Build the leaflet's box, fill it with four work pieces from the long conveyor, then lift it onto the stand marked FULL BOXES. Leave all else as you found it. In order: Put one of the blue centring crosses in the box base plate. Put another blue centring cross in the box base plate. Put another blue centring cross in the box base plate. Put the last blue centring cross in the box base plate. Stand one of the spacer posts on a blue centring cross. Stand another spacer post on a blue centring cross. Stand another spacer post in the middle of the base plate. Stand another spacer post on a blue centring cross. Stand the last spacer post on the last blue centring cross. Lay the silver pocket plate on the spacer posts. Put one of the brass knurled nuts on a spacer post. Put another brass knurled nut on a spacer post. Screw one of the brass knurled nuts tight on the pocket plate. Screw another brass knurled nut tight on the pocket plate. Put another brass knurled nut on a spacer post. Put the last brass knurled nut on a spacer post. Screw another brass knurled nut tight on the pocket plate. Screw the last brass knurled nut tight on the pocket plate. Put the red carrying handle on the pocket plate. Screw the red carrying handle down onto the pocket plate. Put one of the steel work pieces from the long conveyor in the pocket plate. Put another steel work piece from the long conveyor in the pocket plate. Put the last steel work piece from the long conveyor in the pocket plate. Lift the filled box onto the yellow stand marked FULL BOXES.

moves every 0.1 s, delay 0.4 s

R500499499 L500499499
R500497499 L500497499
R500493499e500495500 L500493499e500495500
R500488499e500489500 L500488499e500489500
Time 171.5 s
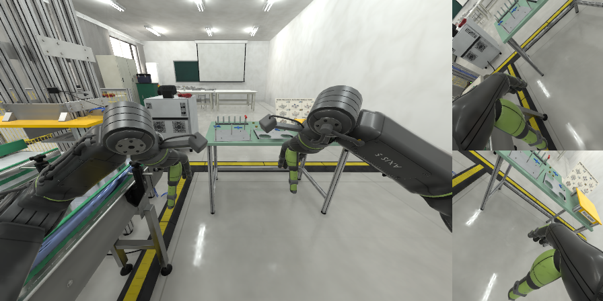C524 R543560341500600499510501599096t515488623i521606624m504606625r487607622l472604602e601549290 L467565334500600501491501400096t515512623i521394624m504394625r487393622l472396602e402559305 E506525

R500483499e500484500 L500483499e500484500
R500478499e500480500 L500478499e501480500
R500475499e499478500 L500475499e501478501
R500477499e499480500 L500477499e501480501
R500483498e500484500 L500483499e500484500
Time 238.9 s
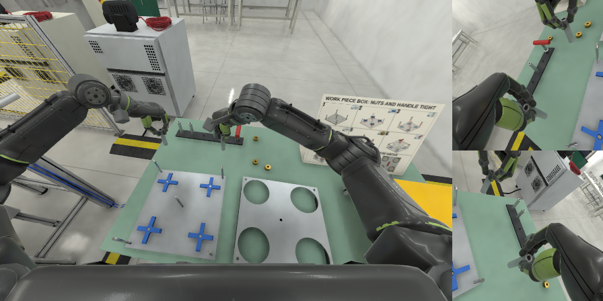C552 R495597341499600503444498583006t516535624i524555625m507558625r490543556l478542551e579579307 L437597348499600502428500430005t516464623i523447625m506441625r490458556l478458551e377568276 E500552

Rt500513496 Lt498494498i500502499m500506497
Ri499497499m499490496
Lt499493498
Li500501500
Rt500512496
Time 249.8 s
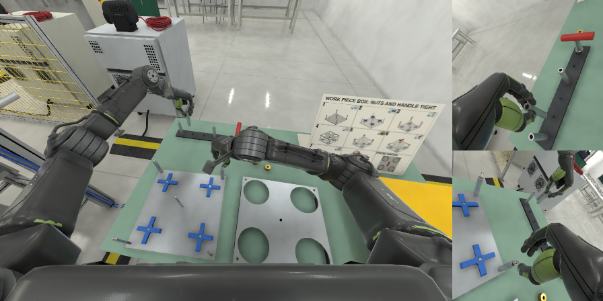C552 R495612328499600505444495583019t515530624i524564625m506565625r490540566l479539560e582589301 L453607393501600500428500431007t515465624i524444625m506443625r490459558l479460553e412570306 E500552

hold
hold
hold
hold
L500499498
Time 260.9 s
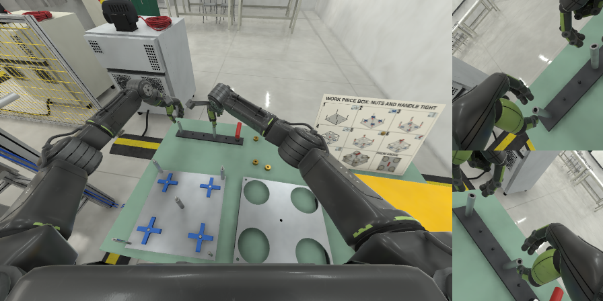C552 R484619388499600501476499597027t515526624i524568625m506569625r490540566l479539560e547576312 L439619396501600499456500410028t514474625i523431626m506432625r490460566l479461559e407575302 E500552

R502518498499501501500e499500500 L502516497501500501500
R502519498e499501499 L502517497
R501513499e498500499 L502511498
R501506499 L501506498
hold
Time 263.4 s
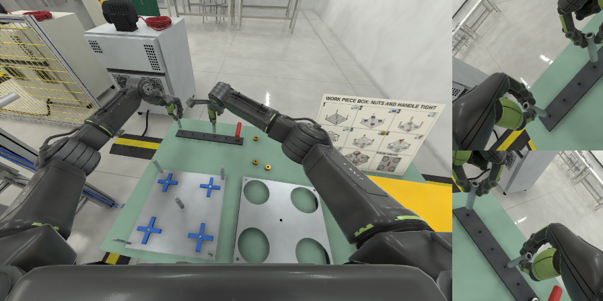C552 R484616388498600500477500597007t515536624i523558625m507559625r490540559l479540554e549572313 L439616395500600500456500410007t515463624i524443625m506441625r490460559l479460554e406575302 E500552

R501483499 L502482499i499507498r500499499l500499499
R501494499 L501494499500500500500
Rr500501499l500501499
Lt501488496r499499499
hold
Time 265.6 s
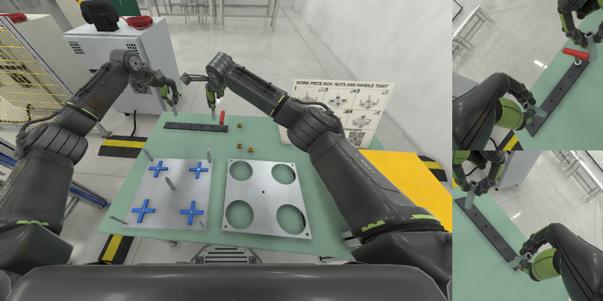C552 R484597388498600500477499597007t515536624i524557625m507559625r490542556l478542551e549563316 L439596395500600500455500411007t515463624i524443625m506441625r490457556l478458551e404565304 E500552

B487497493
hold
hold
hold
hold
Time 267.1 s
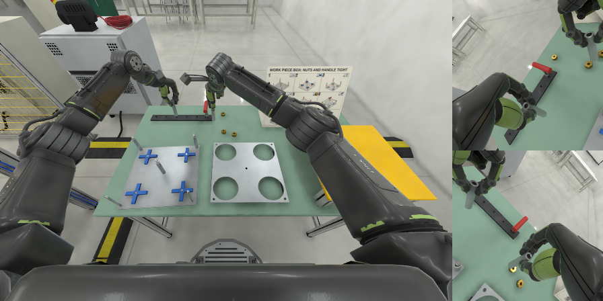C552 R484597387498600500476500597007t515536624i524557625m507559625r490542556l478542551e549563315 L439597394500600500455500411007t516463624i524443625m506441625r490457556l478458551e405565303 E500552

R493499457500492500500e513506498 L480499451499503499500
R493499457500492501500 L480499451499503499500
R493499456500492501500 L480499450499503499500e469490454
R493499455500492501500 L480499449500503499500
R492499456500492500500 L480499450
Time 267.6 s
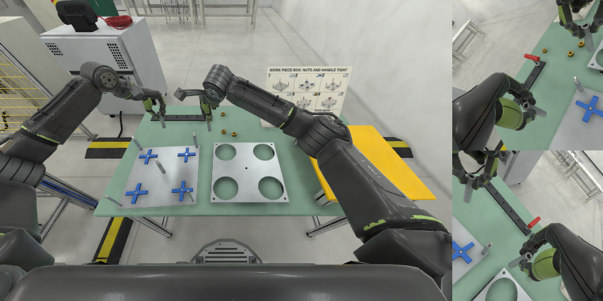C552 R480597368498600501465498594007t515536624i524557625m507559625r490542556l478542551e558568314 L429597372501600501452502412007t516463624i524443625m506441625r490457556l478458551e386569287 E500552

R492499456500492500500 L479499450499502500500
R492499456500492501500 L479499450499503500500
R493499457500493501500 L480498451500503499500
R493499456500493501500e495502500 L480498451500503499500
R493499456500492500500 L480499451500503499500
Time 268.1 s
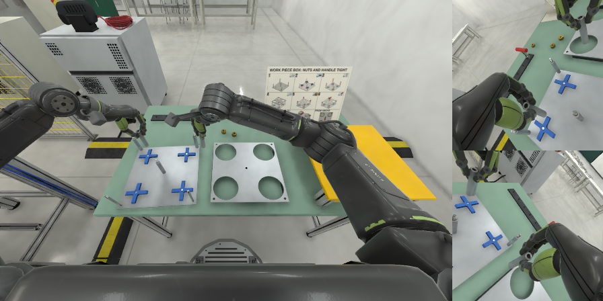C552 R476597344496600502451496587007t515536624i524557625m507559625r490542556l478542551e563572313 L418598345501600502448502414007t516463624i524443625m506441625r490457556l478458551e370563262 E500552

R493499457500492500500 L480499451
R492499458500492501500 L480499451499502499500
R493498460500493501500 L481498453500502499500e515477453
R494498466500494500500 L484498461500502499500
R496499474500495500500t502512496m499493497r500501500 L488499470500502500500t501488496i498508497
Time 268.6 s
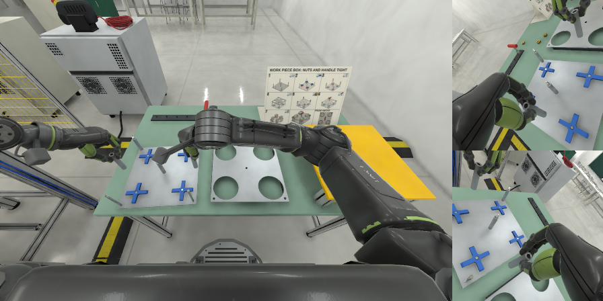C552 R471597321495600502440495579007t515536624i524557625m507559625r490542556l478542551e562574313 L407598319502600502444503417007t516463624i524443625m506441625r490457556l478458551e366543232 E500552

R498500486 L494500483
hold
L501499500
hold
hold
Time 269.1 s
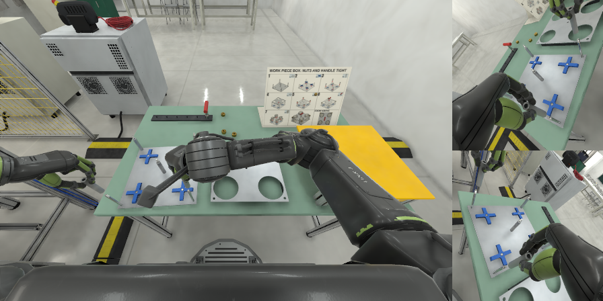C551 R468598304494600502431494572007t516536624i524557625m506558625r490543556l478542551e555577313 L398598299503600503441504419007t516463624i524443625m506441625r490457556l478458551e373532210 E500552

hold
hold
R500499500 L500499500
Rm500495498
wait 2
R501504499 L502503500
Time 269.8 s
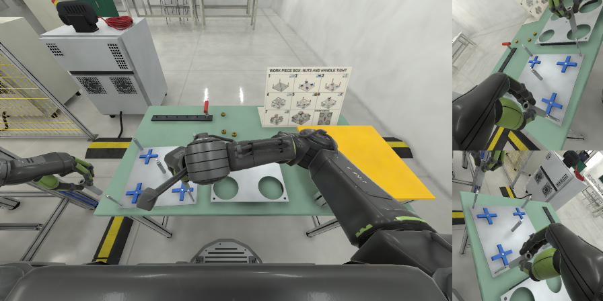C551 R468598304494600502431494572006t516536624i524557625m506558625r490543556l478542551e555577313 L398598299503600502441503419007t515463624i524443625m506441625r490457556l478458551e374531208 E500552

R501509499 L502508500
R500511500499500501500 L502511500
R500510501 L501510500501500500500
R501509501 L501507500
R501506499t500511496 L501504500
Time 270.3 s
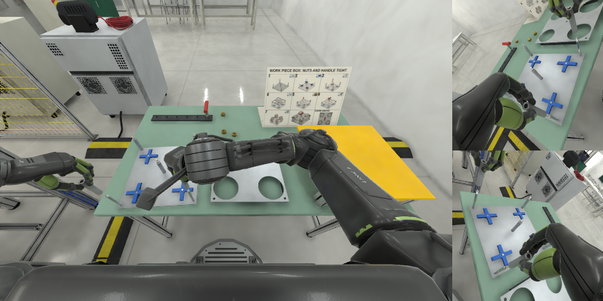C551 R467599304494600502431494572007t516536624i524557625m506558625r490543556l478542551e555577313 L397599299503600502441503419007t515463624i524443625m506441625r490457556l478458551e373532209 E500552

R501504499 L501503499
R501503499 L501503499
R501504499 L501504500
R501505499 L501505500
hold
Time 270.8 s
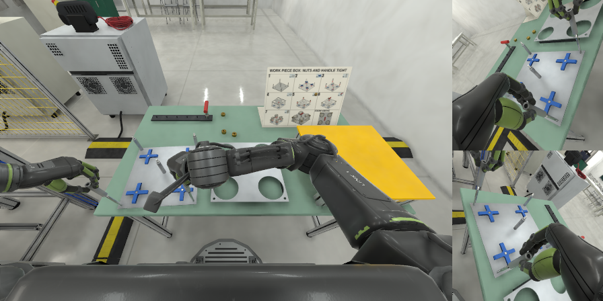C552 R467604304493600501431495572007t516536624i524557625m506558625r490543556l478542551e556581311 L398604299503600503441504419007t515463624i524443625m506441625r490457556l478458551e373532210 E500552

hold
hold
R501512499 L501512499
R501526499 L501525499
R500532500e506515493 L501532499
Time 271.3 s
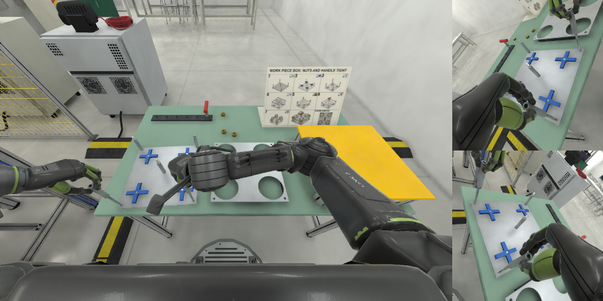C552 R467607304493600501431495572007t515536624i524557625m506558625r490543556l478542551e557582311 L398606299503600503441504419007t515463624i524443625m506441625r490457556l478458551e372533211 E500552

R501532500e506514493 L501532499
R501530499e506514493 L502530499
R501527499 L501526499
R501520499 L501519499
R501512499 L501512499
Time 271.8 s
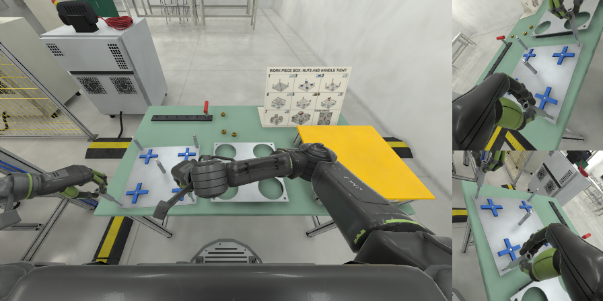C551 R467616304493600501431495572007t515536624i524557625m506558625r490543556l478542551e559587309 L397616299503600503441504419007t515463624i524443625m506441625r490457556l478458551e370535214 E500552

R501505499 L501505499
hold
hold
Rt501509497i499495498m500496498 L501499499t501491497i499506498m500504499
Rt500503499i500498499m500499499 Lt500497499i499502499m500501499
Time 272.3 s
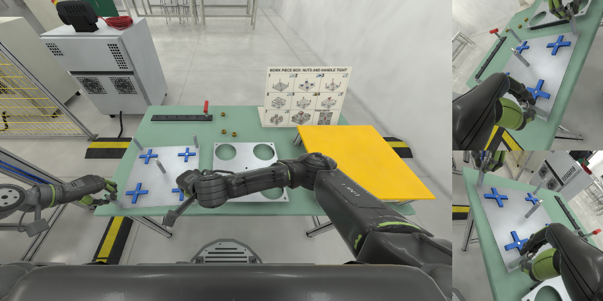C552 R467629304493600501431495572007t515536624i524557625m506558625r490543556l478542551e561592305 L398628299503600503441504420007t515463624i524443625m506441625r490457556l478458551e368539219 E500552

Rt500499500i500501500m500501500 Lt500501500i500499500m500499500
Rt500497500i500503500m500503500 Lt500503500i500497500m500497500
Rt500495500i500505500m500505500 Lt500505500i500495500m500495500
Rm500504500
Rt500498500i500504500m500502500r500499502l500499501 Lt500503500i500496500m500498500r500500501
Rt500499500r500497503l500498504 Lt500502500m500501500r500502503l500500503
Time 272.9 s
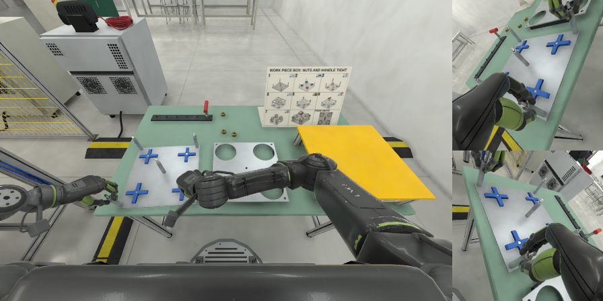C552 R467629304493600501431495572009t515535624i524558625m506559625r490543556l478542551e561593305 L398629299503600503441504420009t515464624i524442625m506440625r490457556l478458551e368539220 E500552

R501498500r500498506l501498506 L502497500m500501500r500502506l501502505
R501490500m500501500r500500504l500499504 L501489500r500501504l501503506
R501480500r500500503l500500502 L501480500l500501503
R501474499t500499500r500500502l500500502 L501474500r500500502l500500502
R501472499r500500502 L501472499l500500502
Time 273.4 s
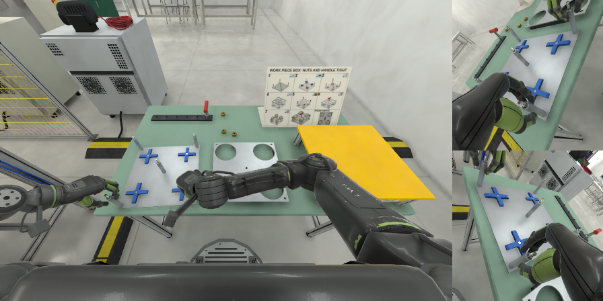C551 R467629304493600501431495572018t515531624i524564625m506564625r490542558l478541552e561593305 L398629299503600503441504420019t515469624i524436625m506435625r490458557l478458552e368539220 E500552

R501474500r500500502e494485508 L502474499r500500502
R501479499r500500502l501500501 L501478500r500500502
R501488499r500500502 L501487500r500500502l501500501
Lr500500502
Rr500499501l500499501
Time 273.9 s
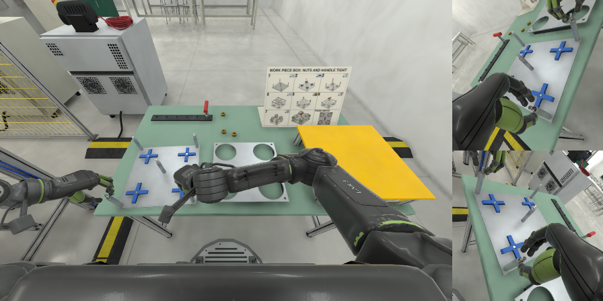C551 R467619304493600501431495572020t515530624i524564625m506565625r490541563l478540558e560589307 L398619299503600503441504420019t515470624i524436625m506436625r490459563l478460558e370536215 E500552

R501499500
Ll500501500
hold
R507499502500502500500t500487500i500513500m500513500 L509499503500499499500t500513500i500488500m501487500
R517499507499504501500t500475501i499522501m500523501 L522499508499496499500t500525500i500479500m501477500
R526499512498507501500t500466500i500534500m500530501 L534499513498494499500t500534500i500467500m500470501
R533500515498509501500t501475500i500525500m500527500 L543499516498493499500t500528499i500471499m500473500
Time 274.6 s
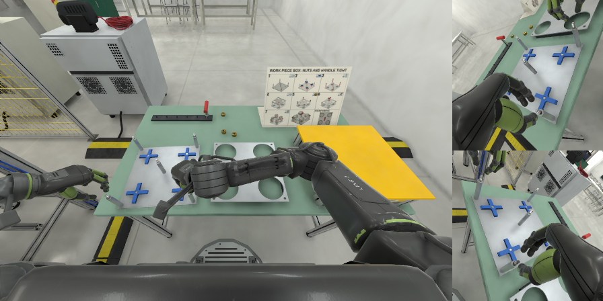C551 R467614304493600501431495572020t515529624i524564625m506565625r490540566l479539559e559585309 L398614299503600503441504419019t515470624i524436625m506436625r490460566l479461559e371534213 E500552

R536500516498510501500t501485499m500517499 L547499517498492498500m500482500
R537500516498510502500t500493499i500506499m500508499e536497492 L548499517498491498500t500507499
R537499516498510502500 L547499517499491498500
R539499517498510501500 L548499518499491498500
R540499517498511501500 L549498519499491498500
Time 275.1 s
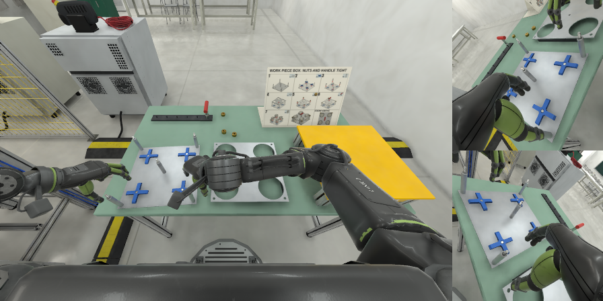C551 R477614309492600500438495579086t515496625i524598626m506596626r490540566l479539559e569586308 L410614304505600501447503415086t515503625i524402626m506404626r490460566l478461559e369534222 E500552

R540500517498511502500 L549498520499490498500
R541500518498511502500 L550498519499490498500
R541500518499511502500 L550499518499491498500e525547559
R541500517499511501500 L550499518499491498500
R540501516499511501500 L550499518499491498500
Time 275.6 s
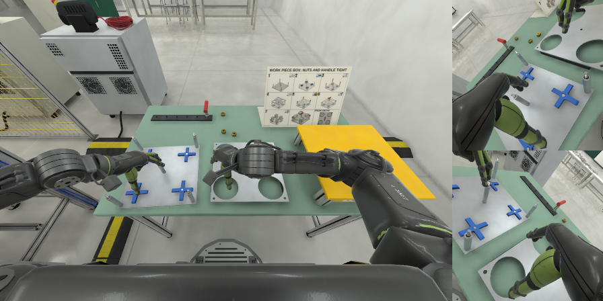C552 R497613318489599498455497589096t515489623i524603625m506604625r490540566l479539559e589584301 L436614314509600498461502408096t515511624i524396625m507396626r490460566l478461559e365554243 E500552

R540503517499511502500e527489478 L550500518499491498500
R540506517498511502500 L550502518499491498500
R539509516499511502500 L549505517500491498500
R536514515499510502500 L548510517500492498500
R532520513499509502500 L545517516500492498500e545517523
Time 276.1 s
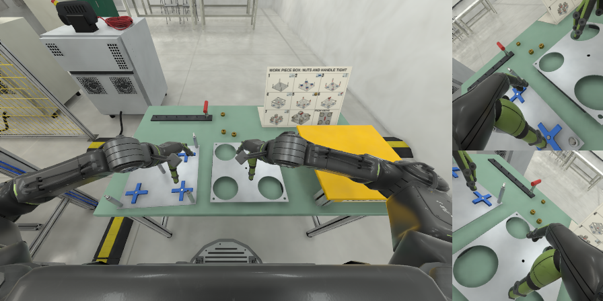C552 R518614328485599498475498597096t515489623i524603625m506604625r490540566l479539559e606581289 L463613325514599498479501402096t515510624i524396625m507396626r490460566l478461559e380580274 E500552

R526528511500507501500 L538527514500493498500
R518531507500505501500 L529534510500495498500
R509529503500503501500 L517536505500497498500
R503523501500502500500 L507530502
R500511500 L501516500
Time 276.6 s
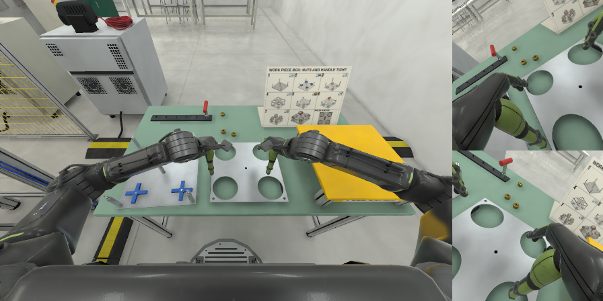C552 R538621337480598498494500600096t515489623i524603625m506604625r490540566l479539559e617578277 L488618335518598499495500400096t515510624i524396625m507396626r490460566l478461559e406592294 E500552

R499502499
hold
hold
hold
hold
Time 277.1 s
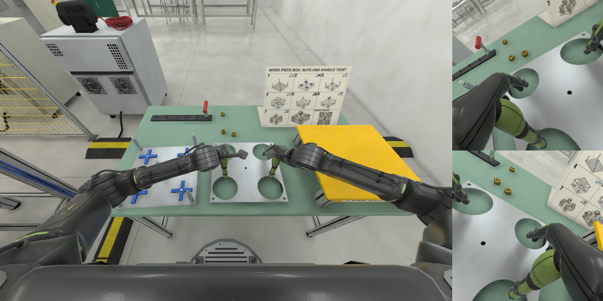C552 R543634339479598499499501600096t515489623i524603625m506604625r490540566l479539559e617582272 L498634339520598500500500400096t515510624i524396625m507396626r490460566l478461559e415600293 E500552

R498498500 L497499499500499500500
R497498500
hold
R499499499
hold
hold
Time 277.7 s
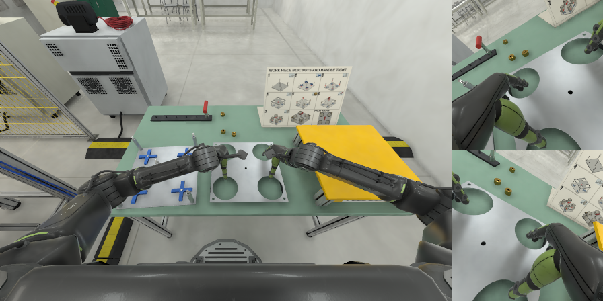C552 R543634339479598499499501600096t515489623i524603625m506604625r490540566l479539559e617582273 L497634339520598500501500400096t515510624i524396625m507396626r490460566l478461559e414600292 E500552

R500503500 L499503501
R501509501501500500500 L499509503
R500513500 L499513502
R500514499 L499514500e499502498
R499511499 L499512500
R499508499500500499500 L499509500
R500504500 L500505499
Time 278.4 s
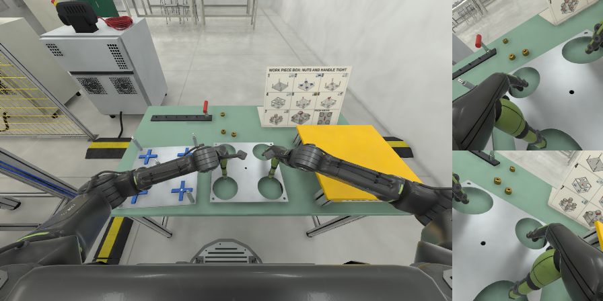C552 R543637340479598500499500600096t515489623i524603625m506604625r490540566l479539559e617583272 L497637340520598500501500400096t515510624i524396625m507396626r490460566l478461559e414601291 E500552

hold
R499499499
Rt500503501i500499500m500498500 Lt500497501i500502501m500501500
Rt500515501i500490500m500488500 Lt500486501i500514501m500511500
Rm500488500 Li500513501
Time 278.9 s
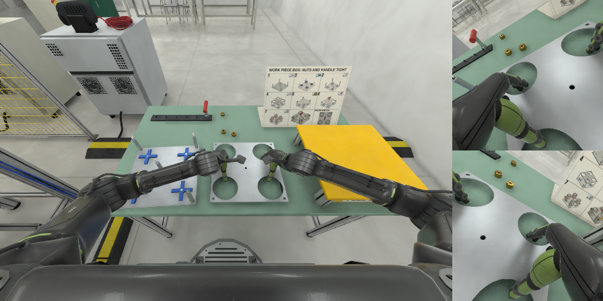C552 R543642340480598500499500600096t515489623i524603625m506604625r490540566l479539559e616585272 L497642340520598500501500400096t515510624i524396625m507396626r490460566l478461559e414602291 E500552

Ri500493499m500488500 Lt500490499i500509499m500511499
Rt500495499i500504499m500495500 Lt500503500i500496500m500499500
Rt500502500i500499500m500499500 Lt500498501i500499501m500499500r500500499l501499499
Rt500510501i500497501m500498500r500501498l500500499 L499498499t500492502i500502501m500501500r500500497l501500497
Rt500515501i500493501m500495500r500500497l501500497 Lt500485500i499509500m500508499l501500497
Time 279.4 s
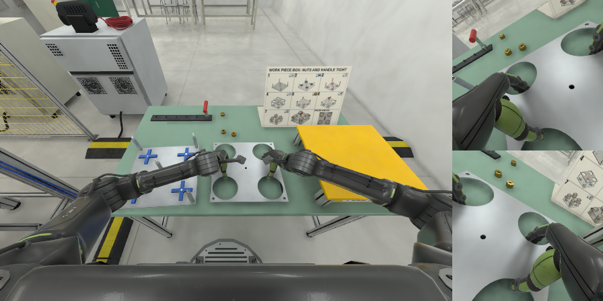C552 R543642340480598500499500600077t515501625i524593626m506593625r490540566l479539559e616585272 L497642340520598500501500400078t515499625i524407626m506406626r490460566l478461559e414602291 E500552

Rt501514501m500494500r500500497 Lr500500497l501500497
Ri500493500m500493499r500500497l501501497 Lm500506500r500500497l501500497
Rr500500497l501501497
Rt500512500r500500497 Lr500499497l500500498
Rr500500497l500500498 Lm500504500l500500498
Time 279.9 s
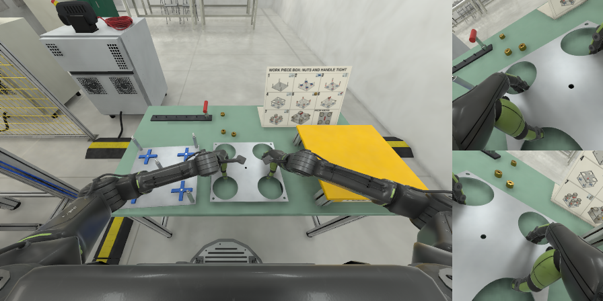C552 R543642340480598500499500600075t515502625i524593626m506591626r490540564l479539558e616585272 L497642340520598500501500400075t515497625i523406626m507408625r490460563l479461557e414602291 E500552

hold
Rr500501497l500500498 Li500506501r500499498l500499498
hold
hold
Rr499501499l500501499 Lr500499498l500499499
L499497499
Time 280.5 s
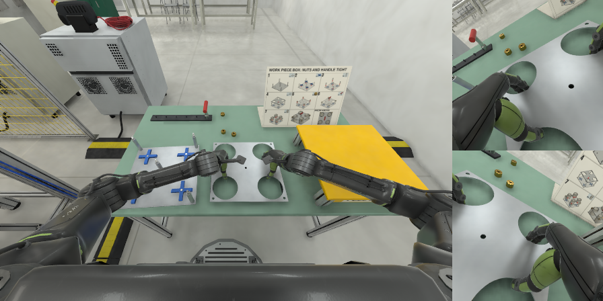C552 R543642340480598499499500600074t515502625i524592625m506590625r491540558l479540553e616585272 L497642340520598500501500400075t515497625i523407626m507409625r490459558l479461552e414602290 E500552

hold
Rr500502499l500501499
hold
hold
R499493499 L499493499
R499487499e503493502 L499487499
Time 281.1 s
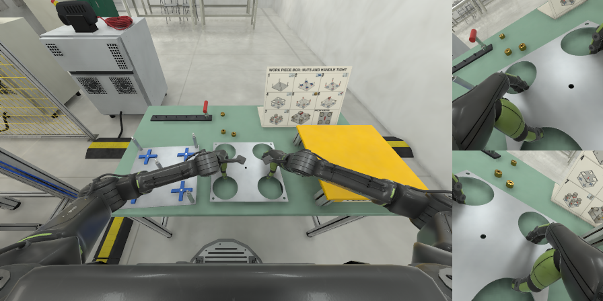C552 R543642340480598500499500600074t515502625i524592625m506590625r490543556l478541551e616585272 L497642340520598500501500400075t515497625i523407626m507409625r490458556l478459551e414602290 E500552

R500478499e504488503 L499478499
R500469499 L500470499
R500461499 L499462499
R498458499 L498458499
R491457499 L491457499
R482460499 L481461499e487481508
